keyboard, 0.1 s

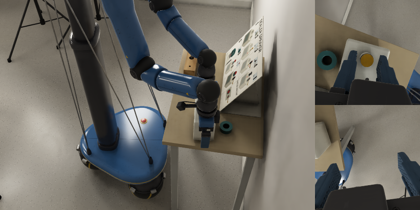R 132 1067 784, 0 100 0, -5 0 -100, 94. L 157 1156 966, 0 90 -43, -100 0 1, 34. Base. Camera 1326, -3 76 66, 100 4 0

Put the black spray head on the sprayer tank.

R> d1 f2 w10 q1 l1 x40 L> d1 r9 w1
